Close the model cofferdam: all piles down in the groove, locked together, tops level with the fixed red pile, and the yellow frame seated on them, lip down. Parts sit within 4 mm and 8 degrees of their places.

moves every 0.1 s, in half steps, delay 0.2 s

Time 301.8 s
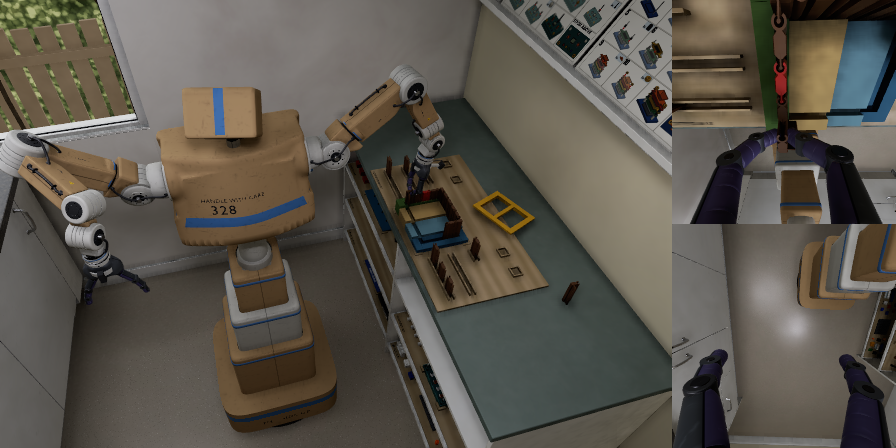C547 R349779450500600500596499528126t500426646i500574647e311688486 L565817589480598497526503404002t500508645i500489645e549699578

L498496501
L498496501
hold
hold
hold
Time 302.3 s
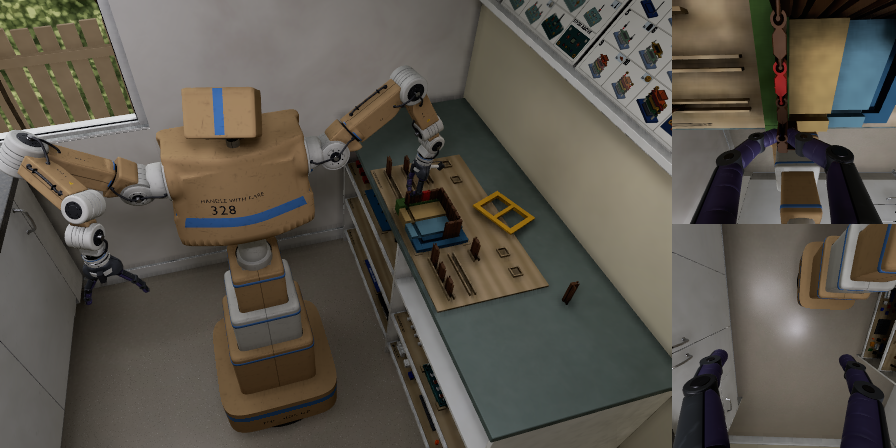C547 R349779450501600501596499528126t500426646i500574647e311688486 L565818589481598497526503404002t500508644i500489645e549700578

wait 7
Lt500483492i500529483
L498498504
hold
L499500503
L498500501
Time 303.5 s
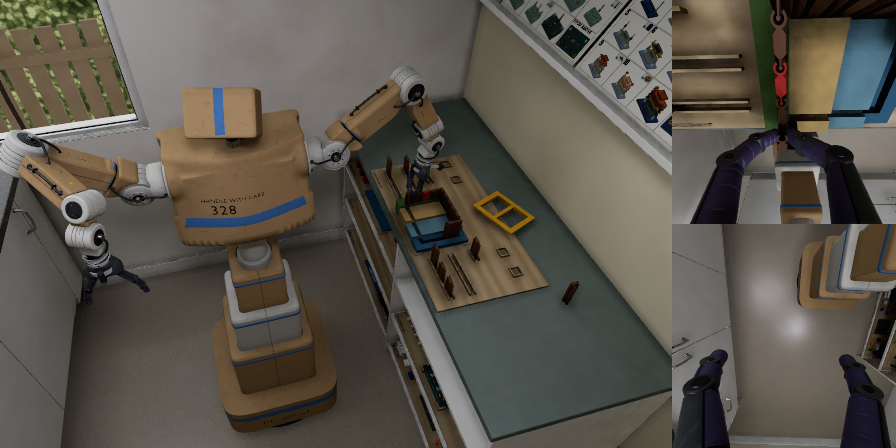C547 R349779450500600500596499528126t500426646i500574647e311688486 L565818589480598497526503404002t500509645i500489645e549700578

L498502501
L498504501
L498506501
L497506502
L497506502
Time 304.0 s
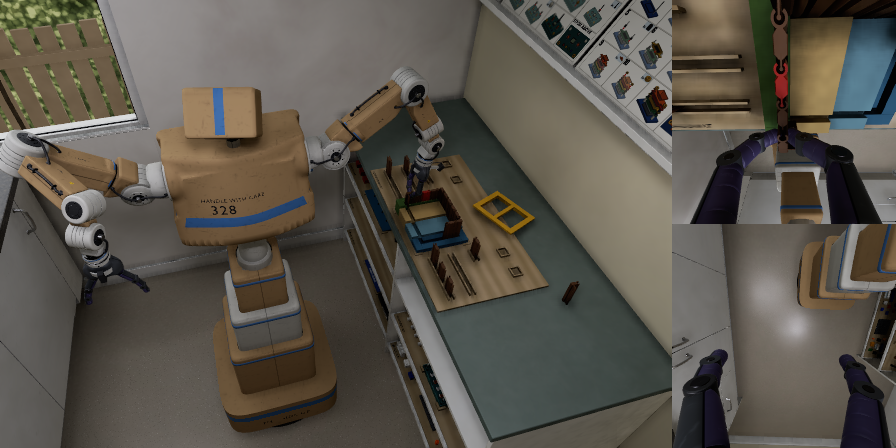C547 R349779450500600500596499528126t500426646i500574647e311688486 L565820589480598497526503404002t500509645i500490645e550700578

L498504501
L498502501
L498500501
L498500501
L498500501
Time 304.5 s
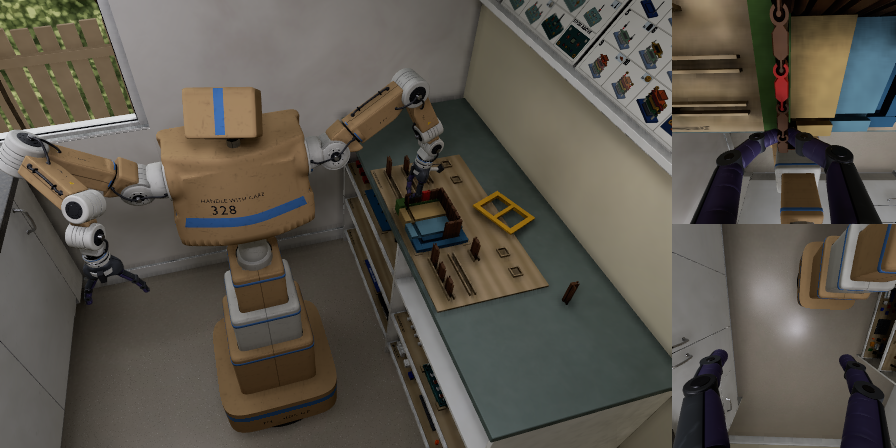C547 R349779450500600500596499528126t500426646i500574647e311688486 L565821589480598497526503404002t500509645i500490645e550702579

L498502501t500481491i500528484
hold
L498498501
hold
hold
hold
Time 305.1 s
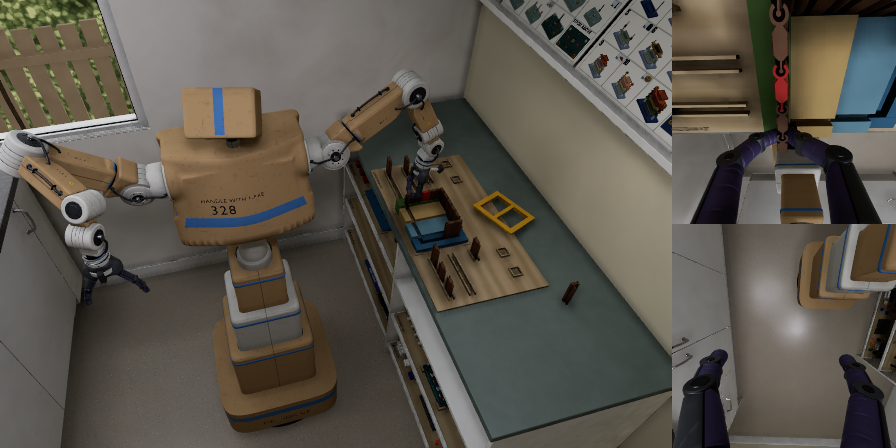C547 R349779450500600501596499528126t500426646i500574647e311688486 L565822589481598497526503404002t500508645i500489645e551702579

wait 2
Lt500485493i500523488
Lt500494497i500510496
Lt500501500i500499500
Lt500503500i500497500
Lt500505500i500496500
Lt500512500i500490500
Lt500512500i500490500
Lt500507501i500494501
hold
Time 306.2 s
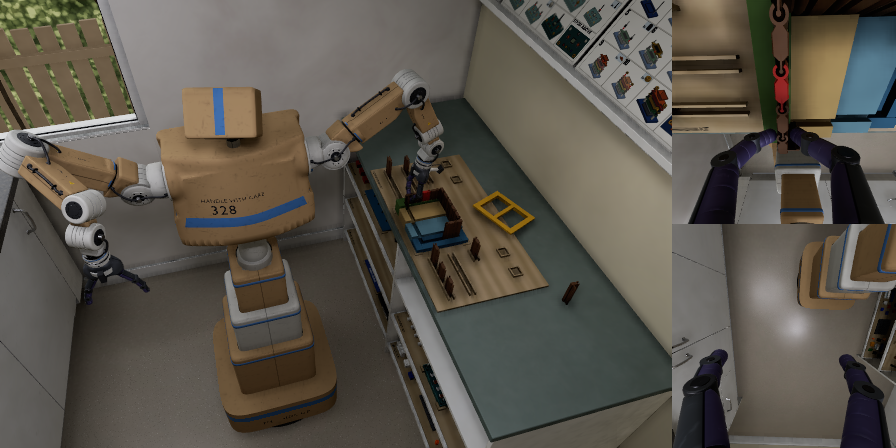C547 R349779450500600500596499528126t500426646i500574647e311688486 L565822589480598497526503404019t500518646i500482646e551702579

hold
L498496501i500501500
L497490502
L497482502
L498474501
L498468501
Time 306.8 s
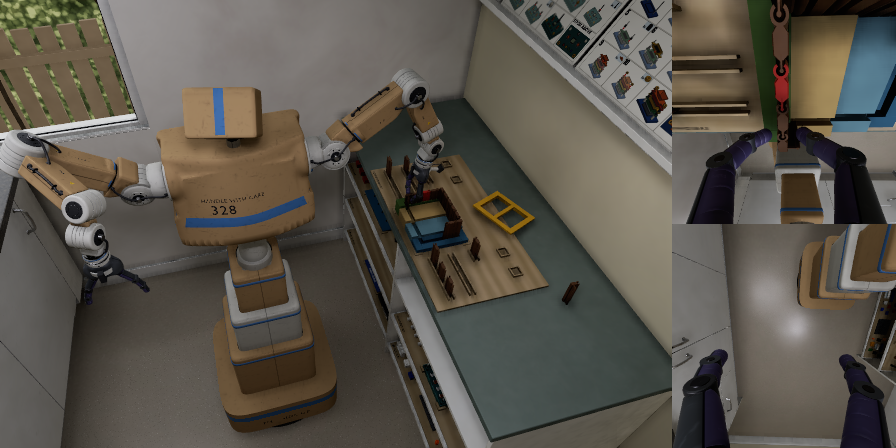C547 R349779450500600500596499528126t500426646i500574647e311688486 L565821589481598497526503404027t500522647i500478647e550702578

L498464501
L498466501
L497476502
hold
hold
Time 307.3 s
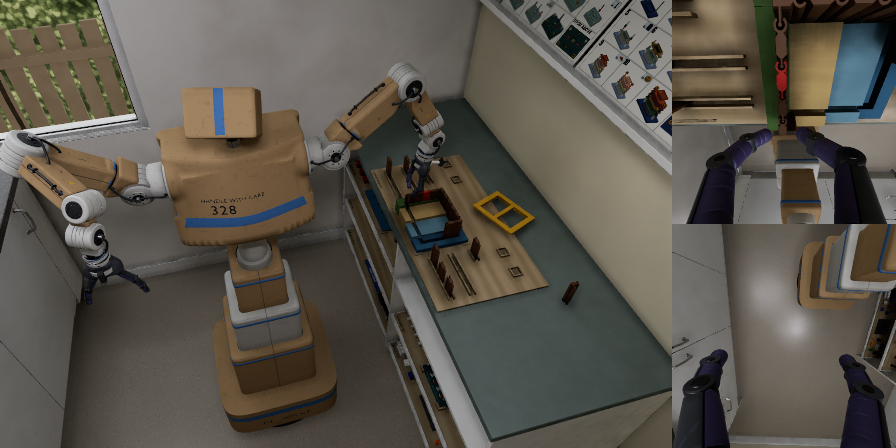C547 R349779450500600500596499528126t500426646i500574647e311688486 L565813589481598497526503404027t500522647i500478647e547695577

hold
hold
L502498487500492500500t500501499i500499500
L505496474502482499500
L509496460502474496500t500501500
L512498449502470496500i500499500
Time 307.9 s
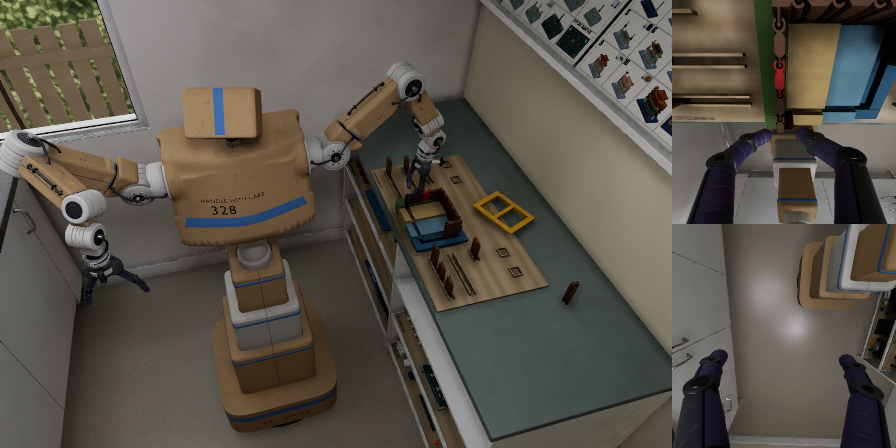C547 R349779450500600500596499528126t500426646i500574647e311688486 L565813587481598497530503405028t500522646i500478647e547695577

L511498445501468497500
L513496444501466495500
L512496442501466495500
L513498444502466496500
L512498442501466497500
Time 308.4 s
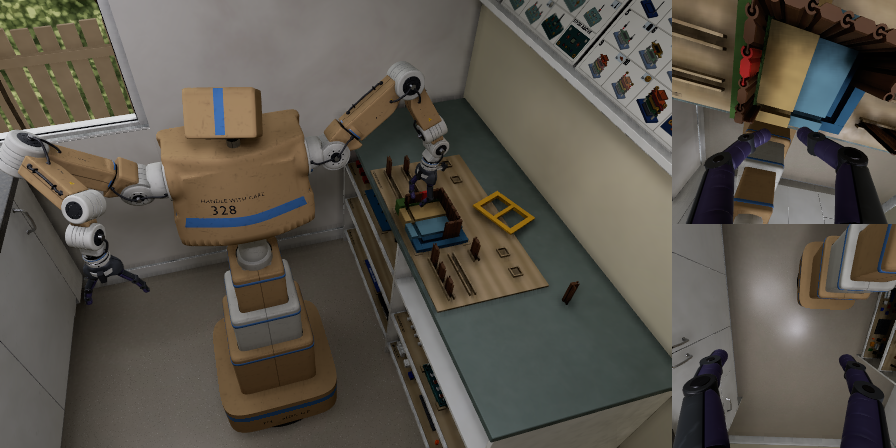C547 R349779450500600500596499528126t500426646i500574647e311688486 L570813573486599494556503417030t500523646i500477647e546694576

L512496442500468496500
L511496445501468495500
L511498445502466496500
L511498445502466496500
L513498444502466496500
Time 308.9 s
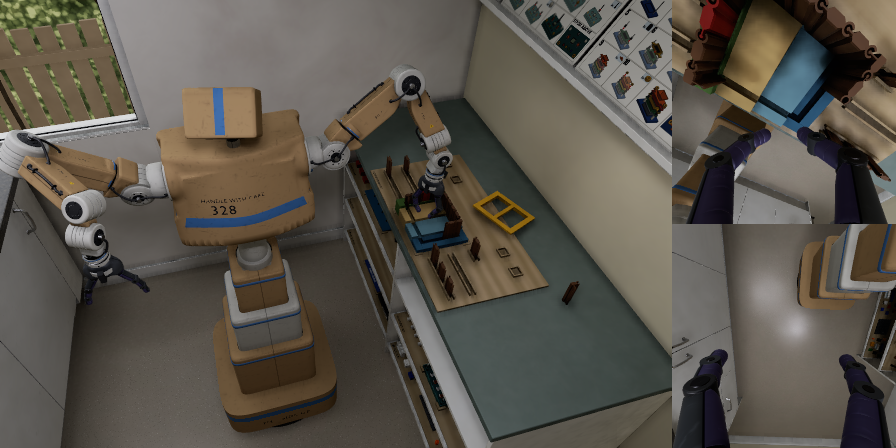C547 R349779450500600500596499528126t500426646i500574647e311688486 L574813556491599493580502441030t500523646i500477647e548695574

L512498446503466498500
L513498444503466498500
L512496442503466498500
L510498443503466498500
L512498442503466498500
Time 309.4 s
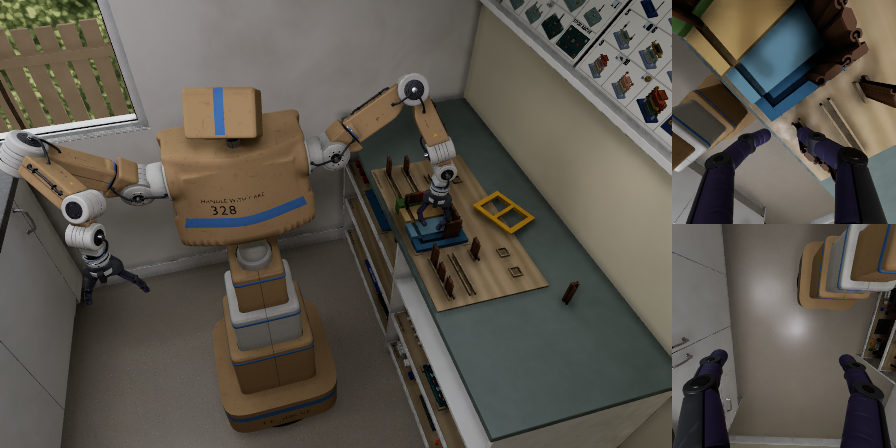C547 R349779450500600500596499528126t500426646i500574647e311688486 L578813543495600494594502466030t500523646i500477647e551698571

L512498442503466498500
L511498445504466500500
L511498445504468500500
L512496442503466498500
L510500443503468498500
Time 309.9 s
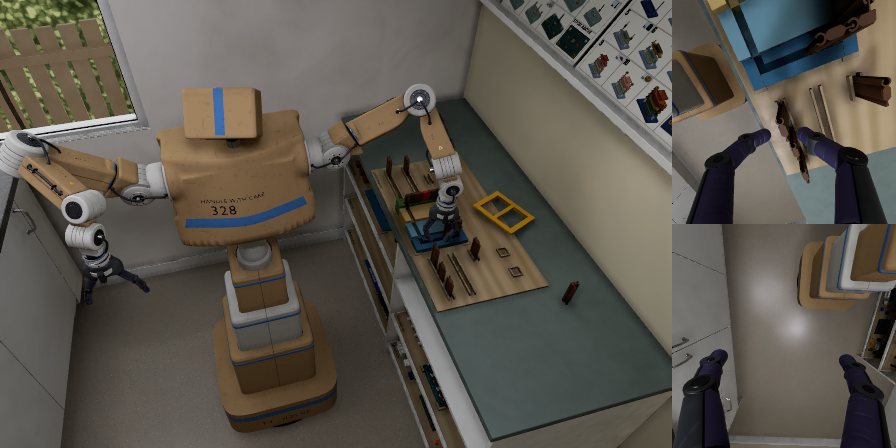C547 R349779450500600500596499528126t500426646i500574647e311688486 L582813527498600497600502497030t500523646i500477647e556703564

L511514445503470498500
L511530452503472498500
L506538471502482499500
L501536490
L498520501
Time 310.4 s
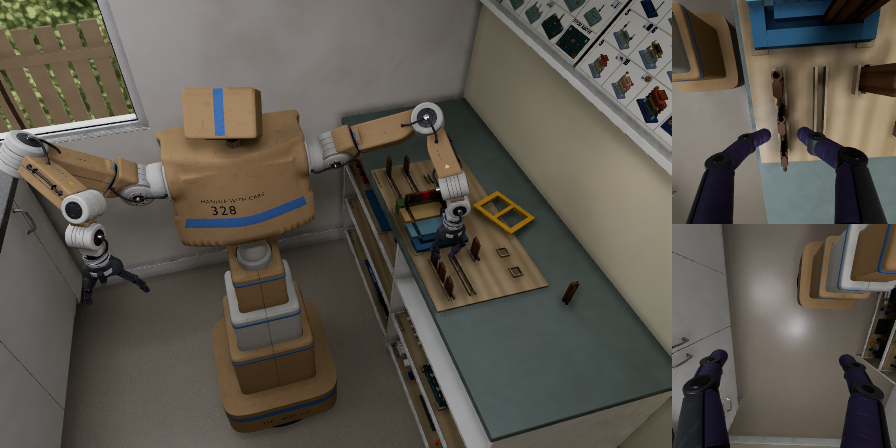C547 R349779450500600500596499528126t500426646i500574647e311688486 L586818514499600501597501524030t500523646i500477647e562712552

hold
L498496501499500498500
L498496501
hold
hold
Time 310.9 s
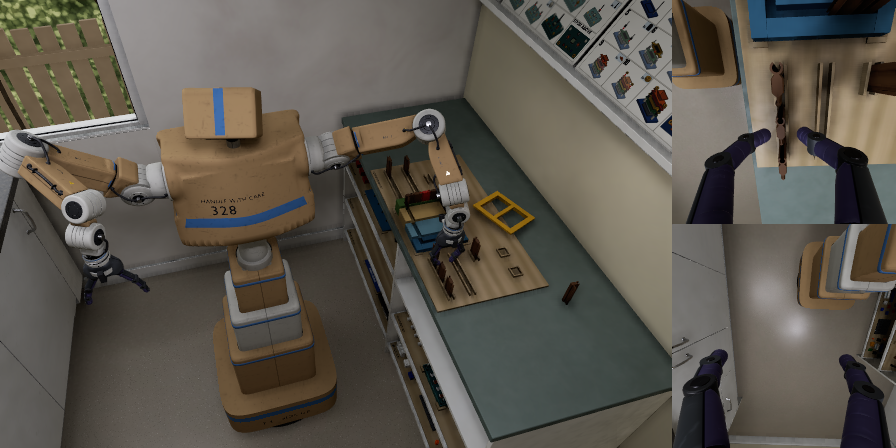C547 R349779450501600500596499528126t500426646i500574647e311688486 L586822513499600500597501525030t500523646i500477647e563716550

hold
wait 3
L496502498
L495508496499502498500
L495512496
L496516498
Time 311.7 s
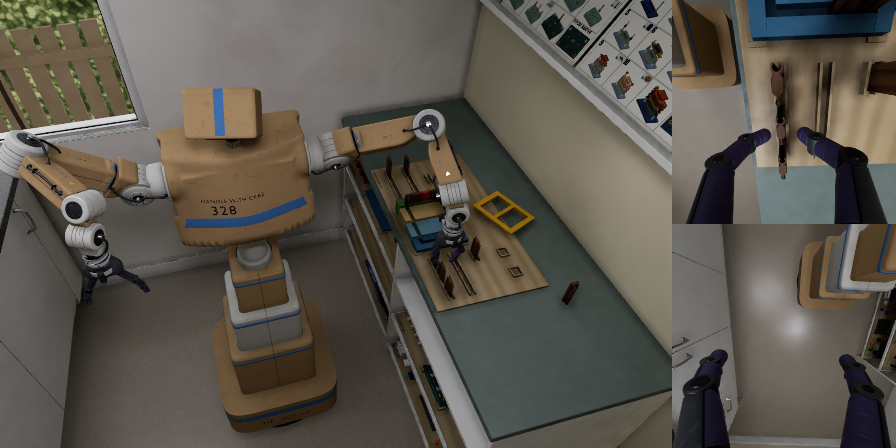C547 R349779450500600500596499528126t500426646i500574647e311688486 L586822513499600500597500525030t500523646i500477647e563716550

L498518501
L498516501
L498510501498500501500
L497506502
hold
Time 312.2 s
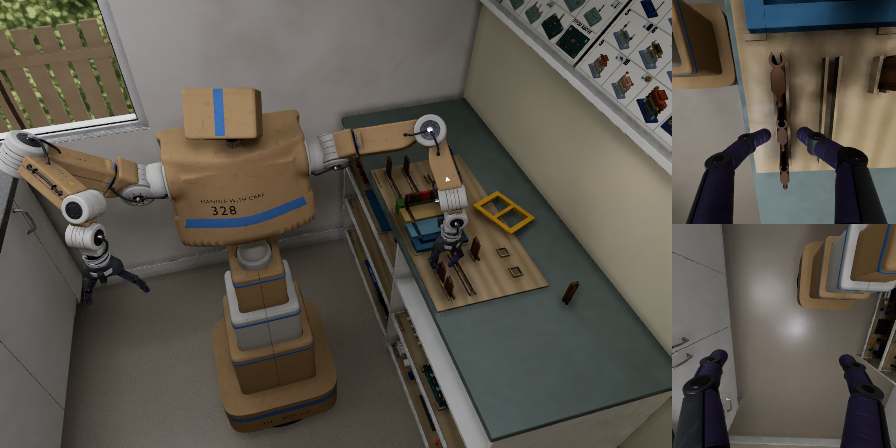C547 R349779450500600500596499528126t500426646i500574647e311688486 L585827512500600500597500524030t500523646i500477647e564719548

hold
hold
Lt500494500i500505500
hold
Lt500494500i500505500
Lt500494500i500505500
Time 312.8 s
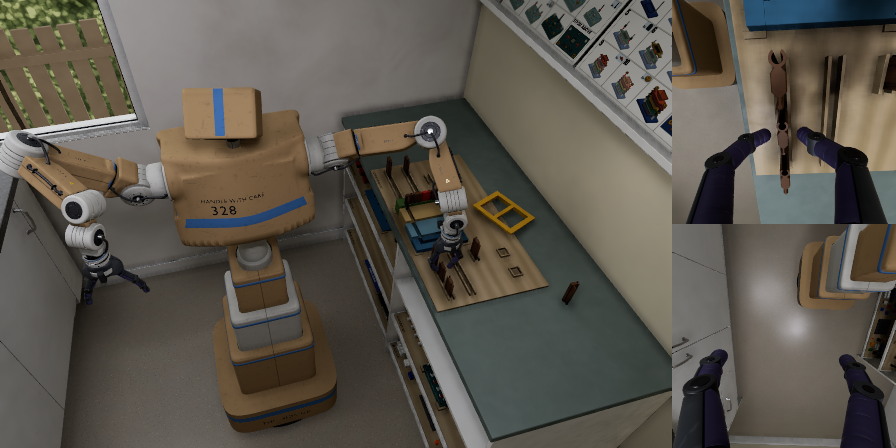C547 R349779450501600500596499528126t500426646i500574647e311688486 L585829512500600499597501524028t500522646i500478647e564720548

Lt500494500i500505500
Lt500494500i500505500
Lt500494500i500505500
Lt500499500i500501500
Lt500492496i500512495
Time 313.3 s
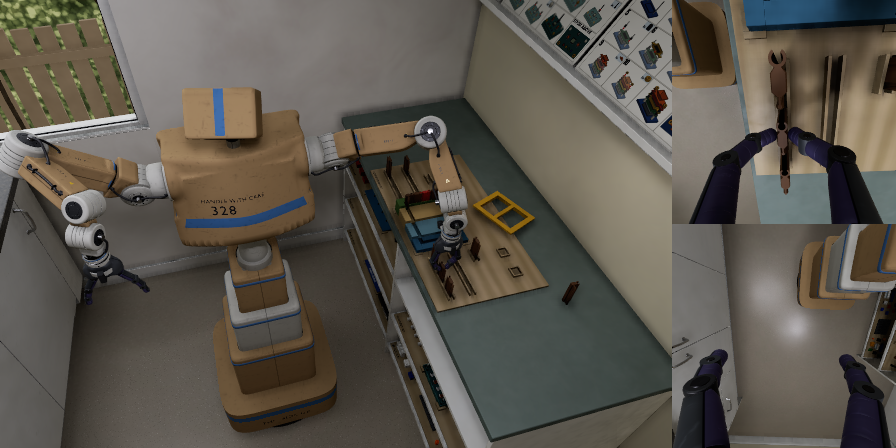C547 R349779450500600501596499528126t500426646i500574647e311688486 L585829512499600499597501524010t500512646i500485647e564720548

Lt500485492i500524488
Lt500479488i500531482
hold
hold
hold
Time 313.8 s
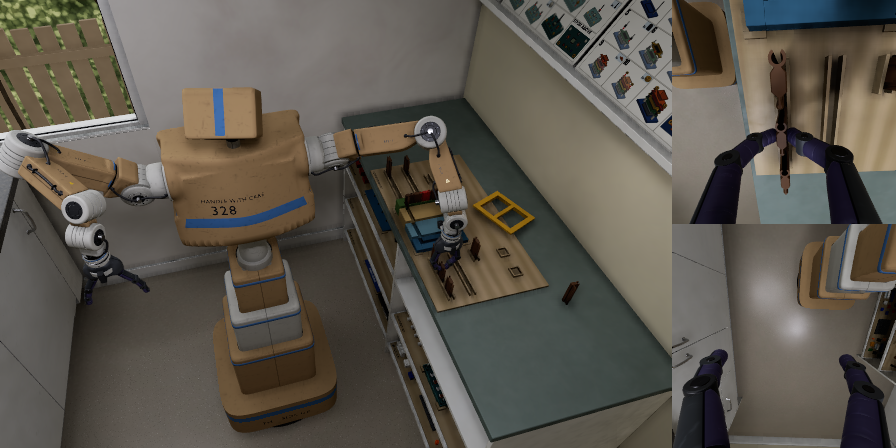C547 R349779450500600501596499528126t500426646i500574647e311688486 L585829512499600499597501524006t500509645i500487646e564720548

Lt500481490
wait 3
L498476501
L498454501
L498428501
L499412503
L499404505
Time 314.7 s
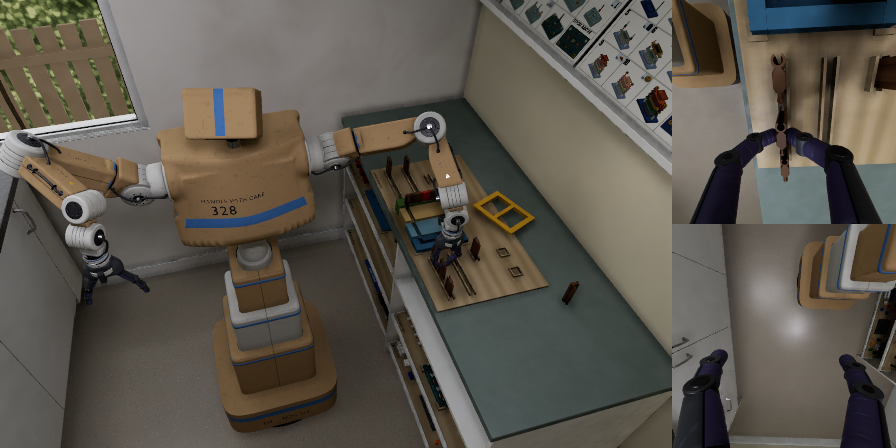C547 R349779450500600501596499528126t500426646i500574647e311688486 L585823512500600499597501524005t500509645i500487646e563718549

L497410515
L496434544e478456534
L493462571
L492482588
L489494592
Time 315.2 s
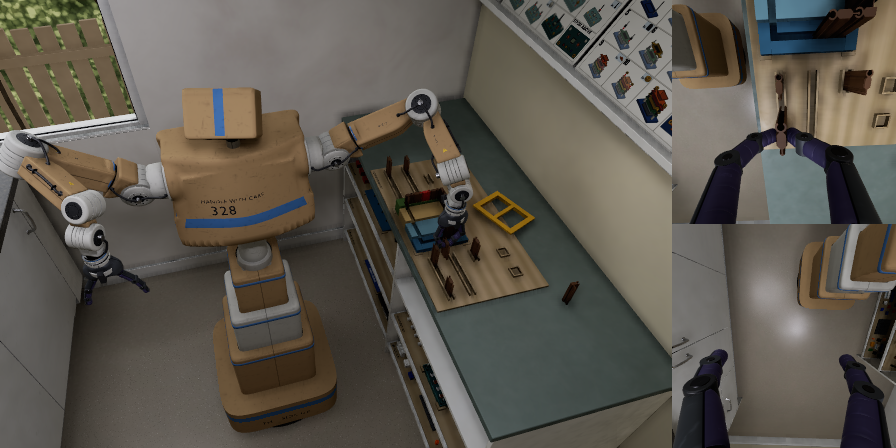C547 R349779450500600501596499528126t500426646i500574647e311688486 L585803518500600499597500524005t500509645i500487646e558705557

L482500592
L475500591
L468500591
L464498589
L465498586
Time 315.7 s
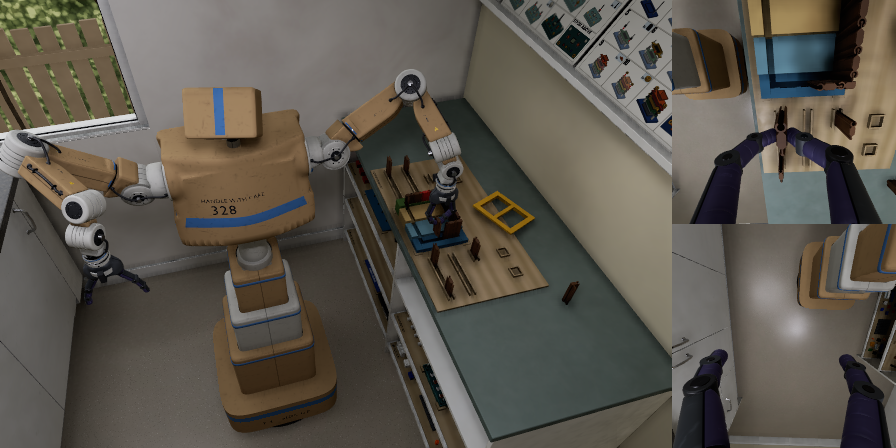C547 R349779450500600501596499528126t500426646i500574647e311688486 L581802542500600499597500524005t500509645i500487646e551699575

L466498588503498501500
L466500588
L464500589
L463500587
L465500583
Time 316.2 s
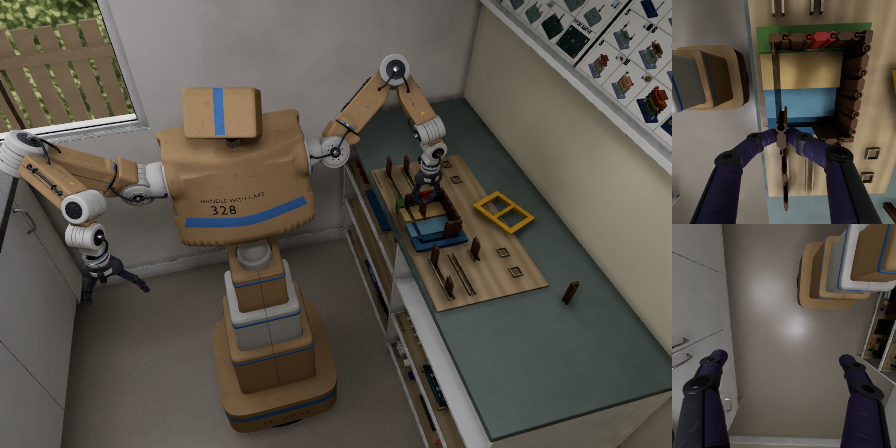C547 R349779450500600501596499528126t500426646i500574647e311688486 L572803564500600500597500525005t500509645i500487646e539694587

L473500569
L482498548e477490509
L491498524
hold
hold
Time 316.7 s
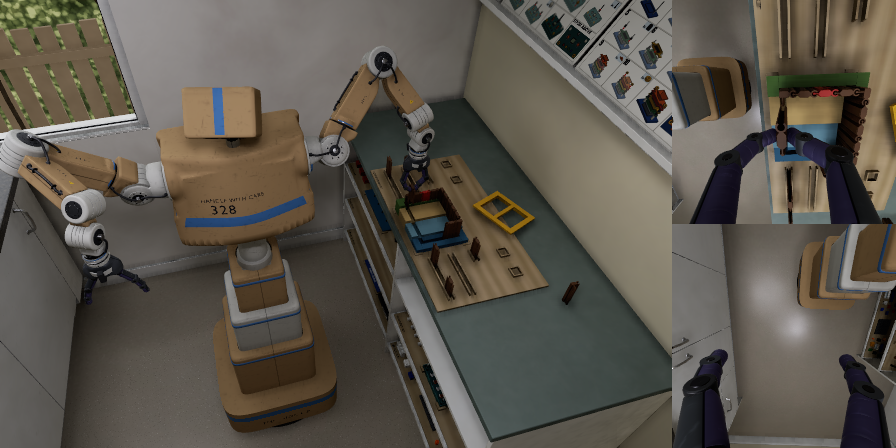C547 R349779450501600500596499528126t500426646i500574647e311688486 L565803582500600500597500525005t500509645i500487646e528691595

hold
hold
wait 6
L500498504497500502500
L501496506496500505500
L500496504496500505500
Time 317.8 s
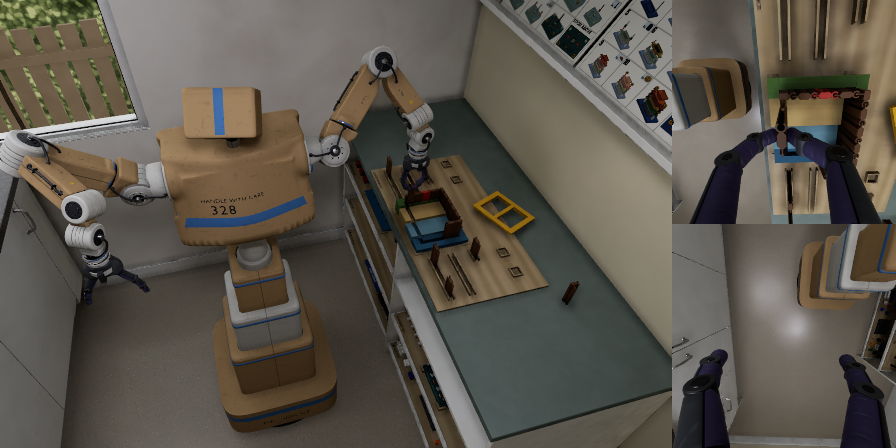C547 R349779450501600500596499528126t500426646i500574647e311688486 L565803582500600500597500525005t500509645i500487646e528691595

L499498503
hold
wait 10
L497498502
L497500502
L498500501
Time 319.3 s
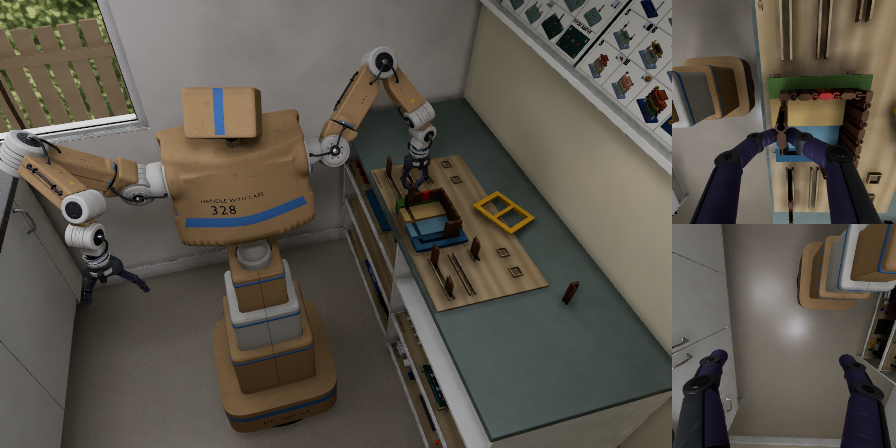C547 R349779450501600500596499528126t500426646i500574647e311688486 L565803582497600498597504525005t500509645i500487646e529692595

L500502500
L498502501
L498502501
L498502501
L498504501
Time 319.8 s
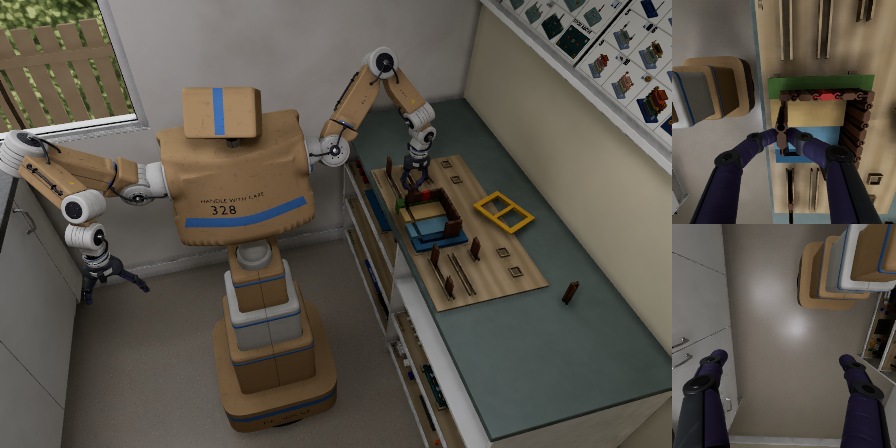C547 R349779450501600500596499528126t500426646i500574647e311688486 L565804582497600498597504525005t500509645i500487646e529692595

L498506501
L498506501
L498508501
L498508501
L498510501
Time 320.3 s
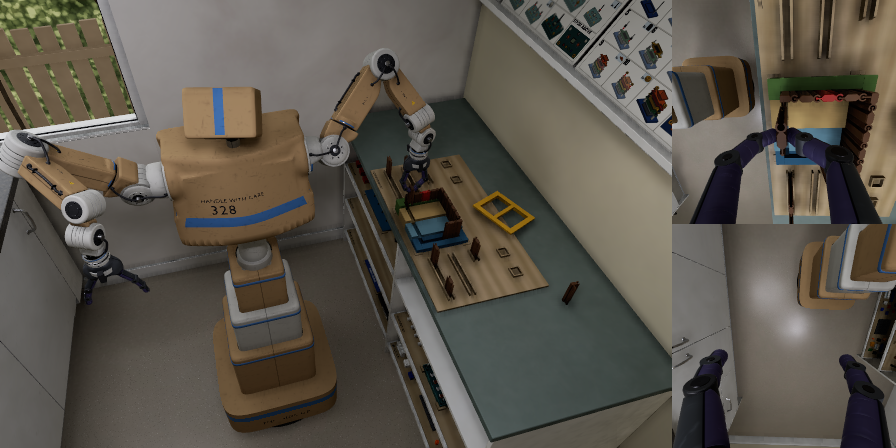C547 R349779450501600500596499528126t500426646i500574647e311688486 L565806582497600498597504525005t500509645i500487646e530694596

L498510501
L498510501
L498508501
L498508501
L498510501
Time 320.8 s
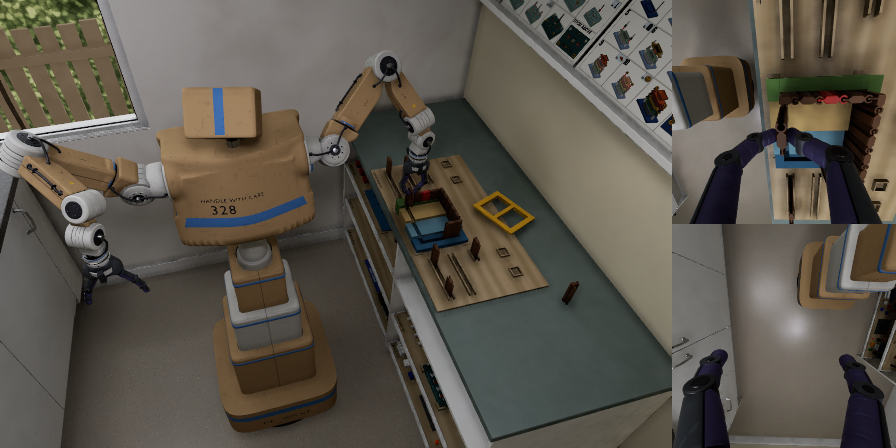C547 R349779450501600500596499528126t500426646i500574647e311688486 L565810582497600498597504525005t500509645i500487646e532696596

L498510501
L498508501
L498508501
L498508501
L498508501
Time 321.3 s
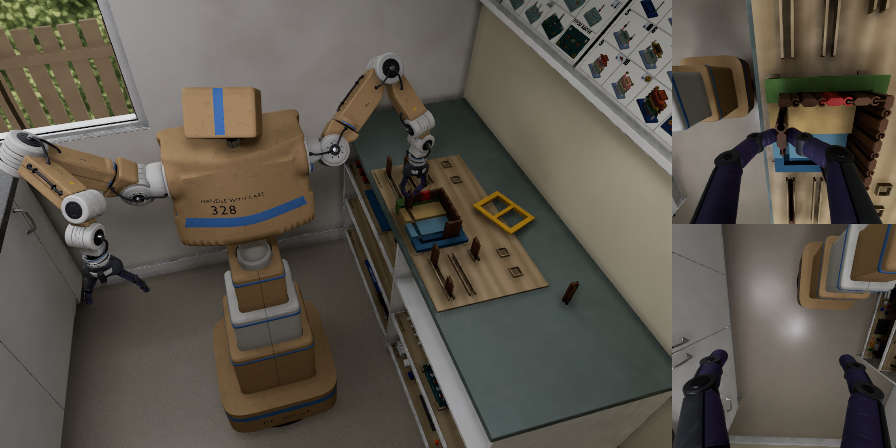C547 R349779450501600500596499528126t500426646i500574647e311688486 L565812582497600498597504525005t500509645i500487646e533697597

L498510501
L498510501
L498508501
L498508501
L498510501
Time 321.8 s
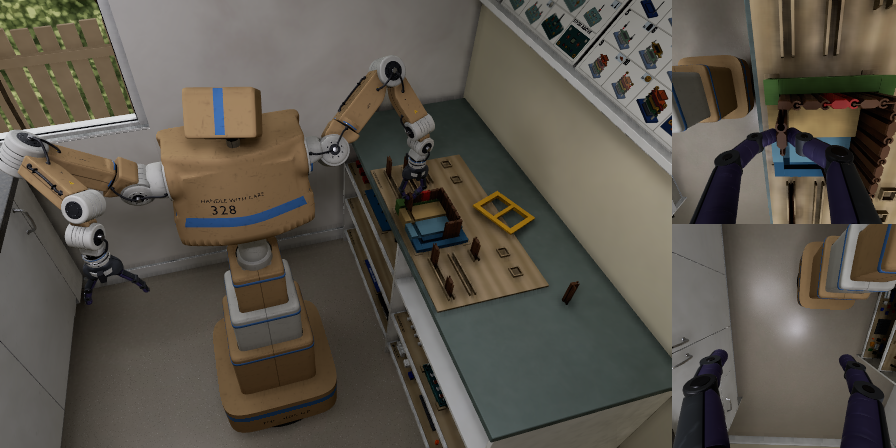C547 R349779450501600500596499528126t500426646i500574647e311688486 L565816582497600498597504525005t500509645i500487646e535700597

L498510501
L499508503i500531483
L498508501
L498498501
hold
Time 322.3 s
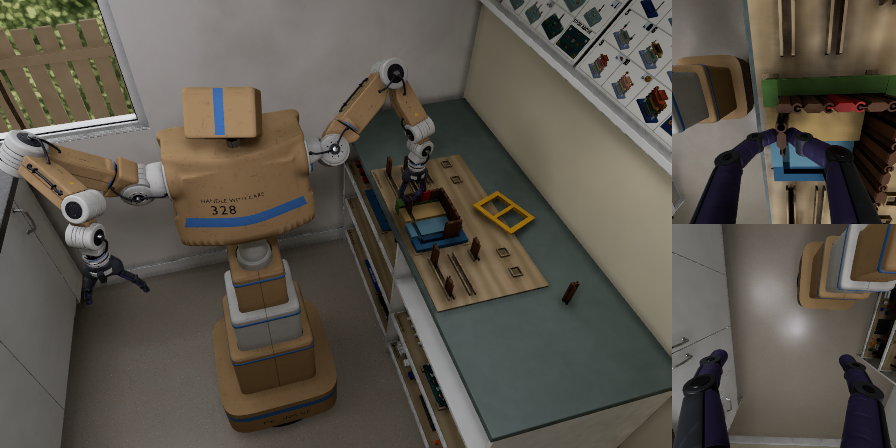C547 R349779450501600500596499528126t500426646i500574647e311688486 L565819582497600498597504525005t500509645i500487646e537702597

hold
hold
hold
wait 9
L500498500
L500500500
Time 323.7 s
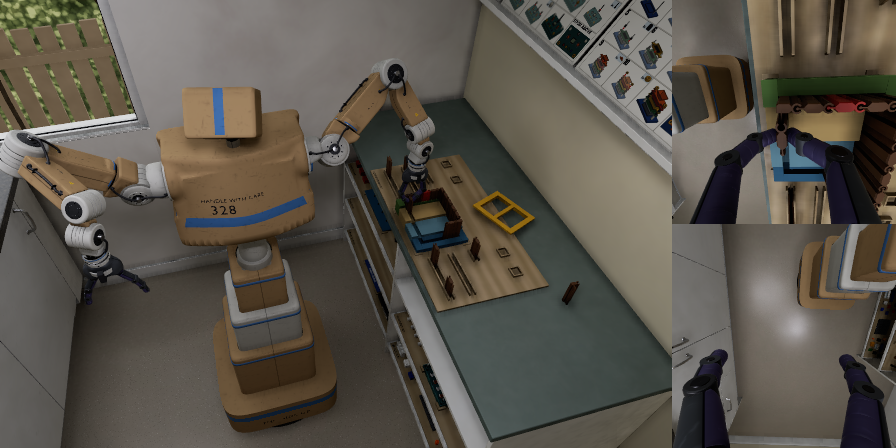C547 R349779450501600500596499528126t500426646i500574647e311688486 L565819582497600498597504525005t500509645i500487646e537702597

hold
L498502501
L499504503
L498498501
hold
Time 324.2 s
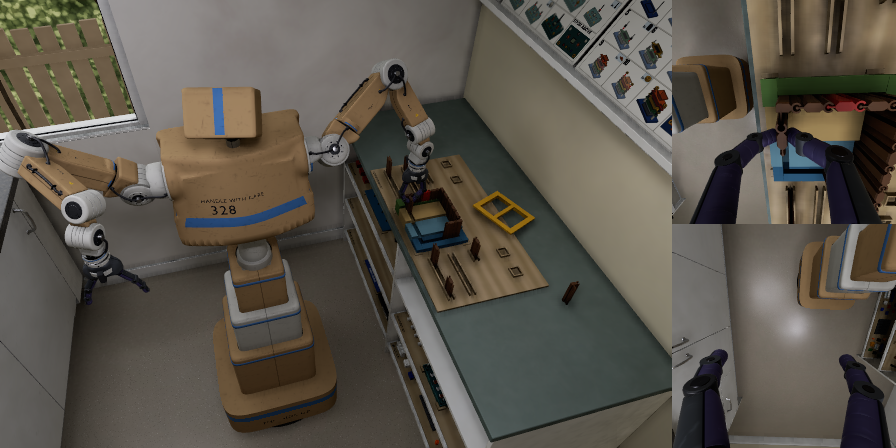C547 R349779450501600500596499528126t500426646i500574647e311688486 L565819582497600498597504525005t500509645i500487646e537702597

L499498503
hold
hold
hold
hold
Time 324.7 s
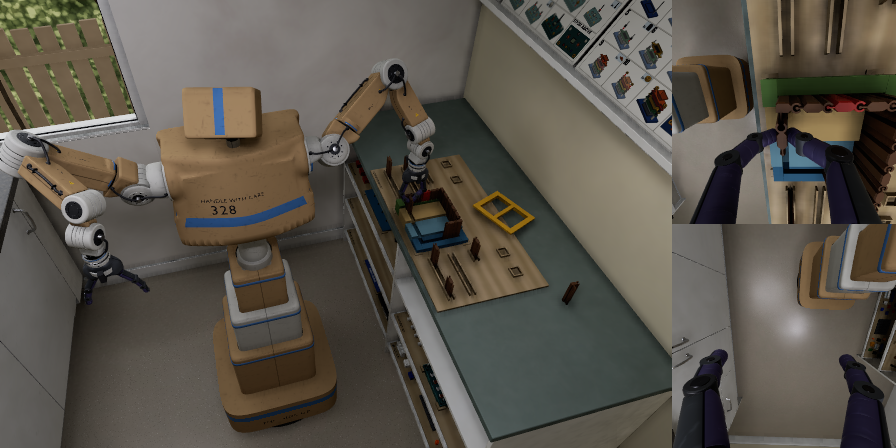C547 R349779450501600500596499528126t500426646i500574647e311688486 L565819582497600498597504525005t500509645i500487646e537702597

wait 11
L498494501
hold
hold
L498498501
L498500501
hold
L498500501
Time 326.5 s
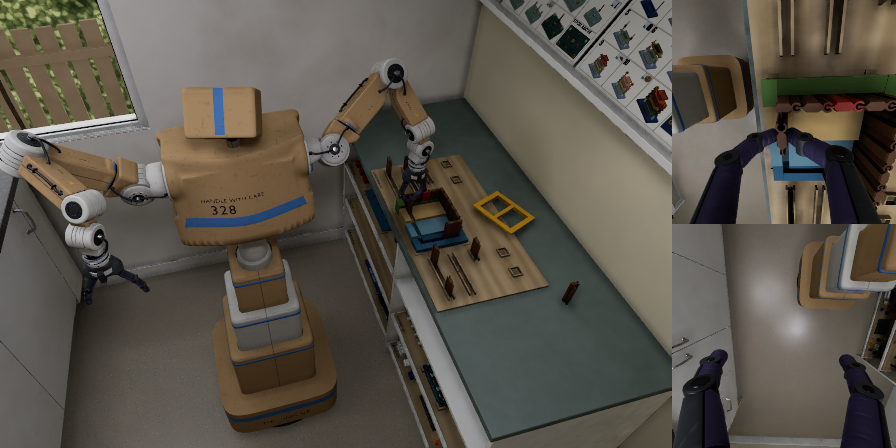C547 R349779450501600500596499528126t500426646i500574647e311688486 L565818582497600498597504525005t500509645i500487646e537701597

L498500501
hold
L500500500
L500502500
L498504501
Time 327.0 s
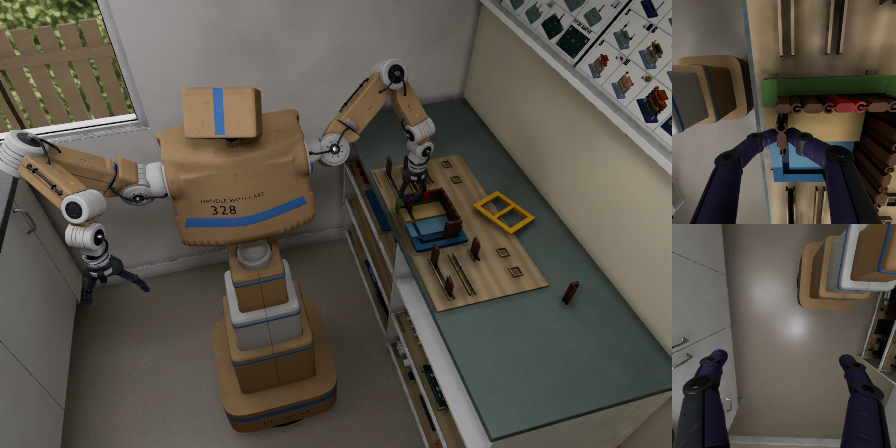C547 R349779450500600500596499528126t500426646i500574647e311688486 L565819582497600498597504525005t500509645i500487646e537702597

L498504501
L498506501
L498506501
L498506501
L498504501
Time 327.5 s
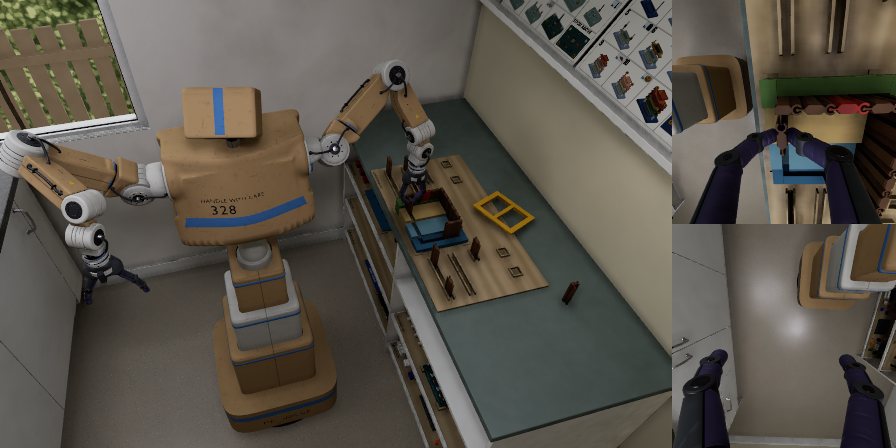C547 R349779450501600500596499528126t500426646i500574647e311688486 L565821582497600498597504525005t500509645i500487646e538703597

hold
L498500501
L498500501
hold
L499502503
hold
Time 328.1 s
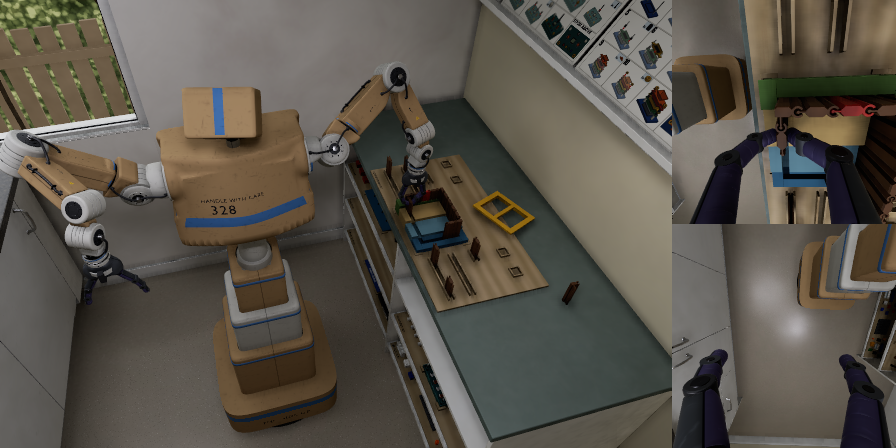C547 R349779450501600500596499528126t500426646i500574647e311688486 L565822582497600498597504525005t500509645i500487646e539704597

L498498501
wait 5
Lt500486493i500524488
Lt500495498i500509497
Lt500501500i500499500
Lt500503500i500497500
Lt500505500i500495500
Lt500512500i500491500
hold
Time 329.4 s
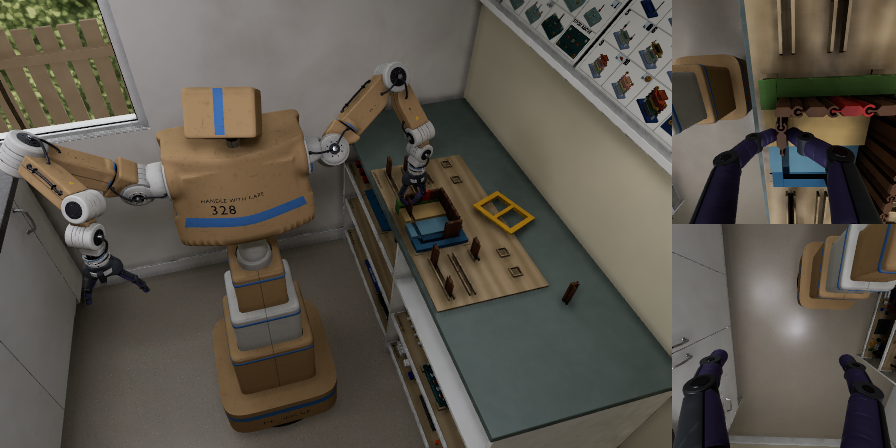C547 R349779450501600500596499528126t500426646i500574647e311688486 L565822582497600498597504525010t500511646i500485646e539704597

Lt500506500i500497500
hold
hold
L498496501
L498490501
L498482501
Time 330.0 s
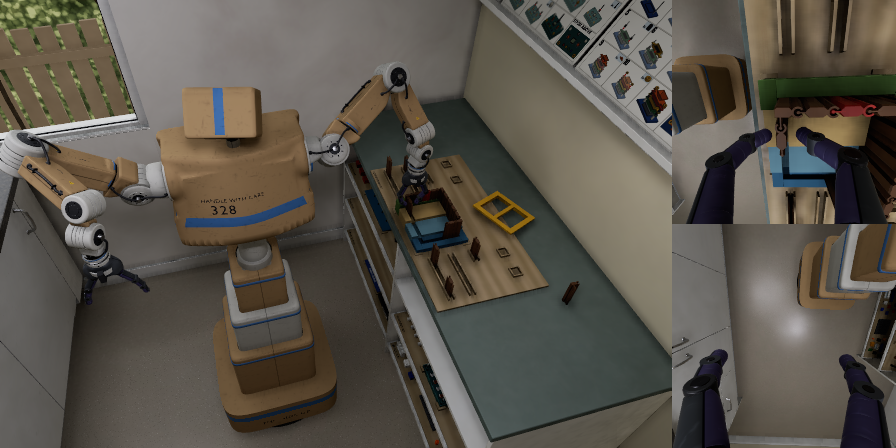C547 R349779450500600500596499528126t500426646i500574647e311688486 L565822582497600498597504525027t500522646i500478646e539704597

L498474501
L500468500
L500464500
L498466501
L498478501
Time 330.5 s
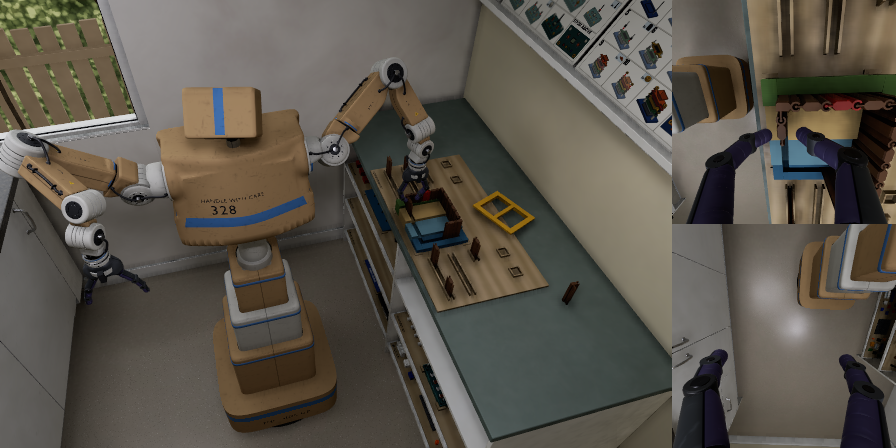C547 R349779450500600500596499528126t500426646i500574647e311688486 L565817582497600498597503525027t500522646i500478646e536701597

hold
hold
L498498501
L499498498t500501500i500499500
L503498482
L509498460
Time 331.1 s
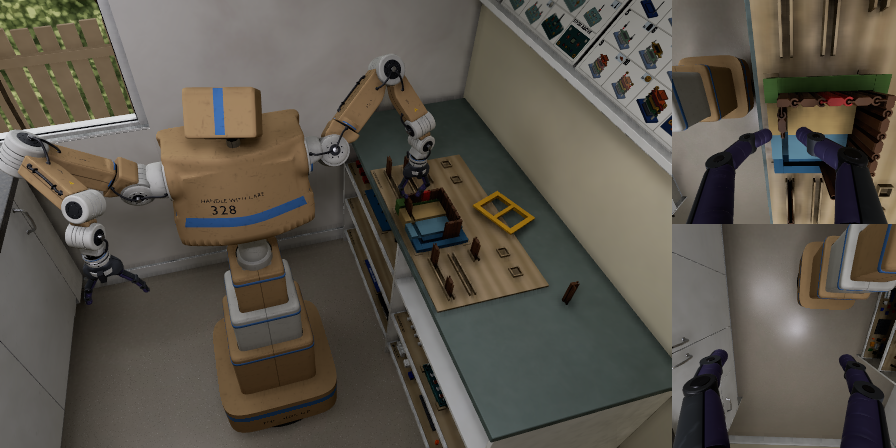C547 R349779450500600500596499528126t500426646i500574647e311688486 L565813582497600498597504525027t500522646i500478646e534698596

L516498437502500499500
L522498422
L523498417
L522498415
L522500415
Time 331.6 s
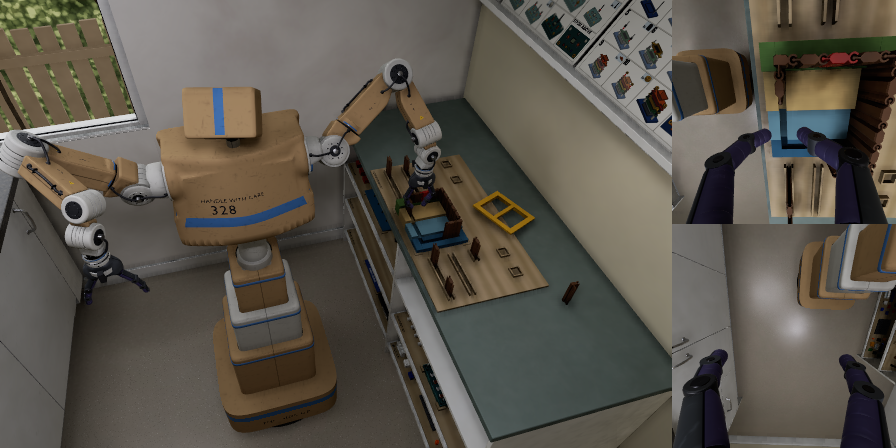C547 R349779450500600500596499528126t500426646i500574647e311688486 L570813568497600499597503525029t500523646i500478646e540699591

L524500414501500497500
L522498415
L522498415
L523498417
L523498417
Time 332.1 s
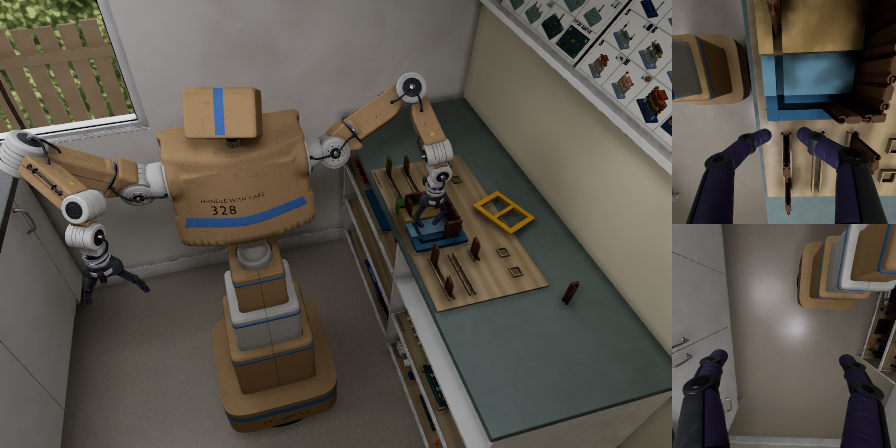C547 R349779450500600500596499528126t500426646i500574647e311688486 L577813543498600499597502525029t500523646i500478646e554707578

L524498414e538562454
L525496416501502497500e534564447
L519496426e526548445
L515496438e517524446
L517494441499498498500e510496438
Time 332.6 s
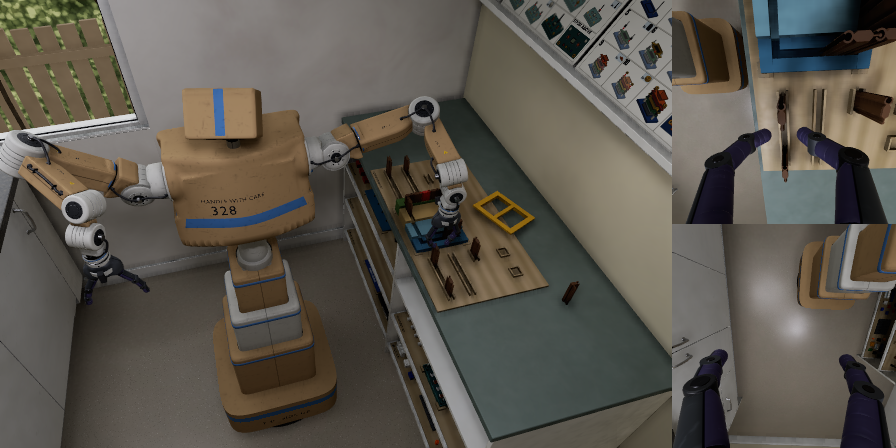C547 R349779450500600500596499528126t500426646i500574647e311688486 L583814523498600500597502524029t500523646i500478646e561719568

L518496436e501468418
L519498426
L516512425499502498500
L515528431
L507538456
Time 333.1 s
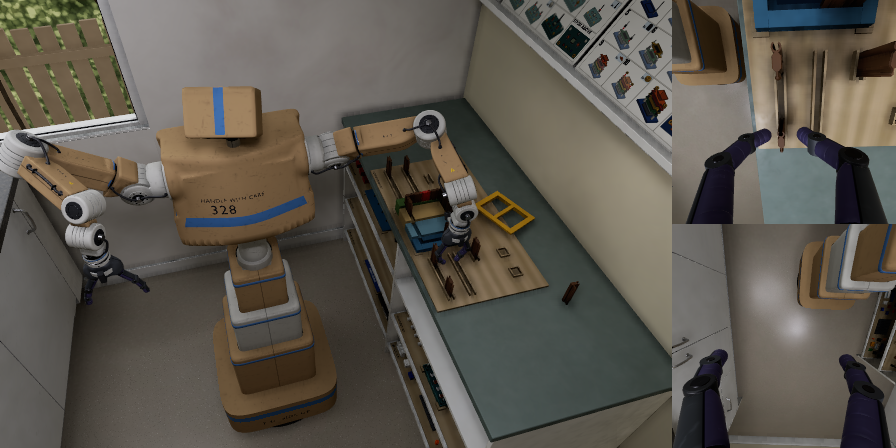C547 R349779450500600500596499528126t500426646i500574647e311687486 L588814505499600501597501525029t500523646i500478646e563717548

L501536486
L498522501
hold
hold
hold
